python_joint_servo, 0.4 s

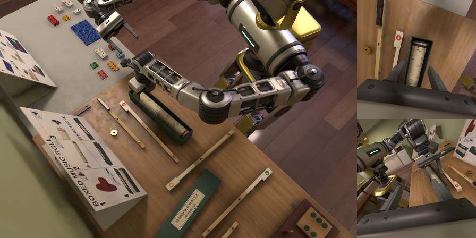R joints 69 51 -71 51 -27 110 -87, 453 -276 984, -35 91 -20, 92 30 -25, 76. L joints 92 -4 -102 68 -83 74 1, 463 -98 884, 3 -9 -100, -94 -34 0, 60. Torso joints 378. Base. Camera 622 478 1805, -22 -40 -89, -90 43 3
right.servo_j([1.203, 0.890, -1.247, 0.898, -0.463, 1.917, -1.510])
right.gripper.move(0.076)
left.servo_j([1.612, -0.066, -1.776, 1.192, -1.457, 1.298, 0.017])
left.gripper.move(0.060)
torso.move(0.378)
base.move(0.000, 0.000, 0.000)

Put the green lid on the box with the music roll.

right.servo_j([1.207, 0.893, -1.245, 0.904, -0.461, 1.917, -1.503])
left.servo_j([1.683, 0.185, -1.777, 1.417, -1.412, 1.331, -0.251])
left.gripper.move(0.086)
torso.move(0.375)
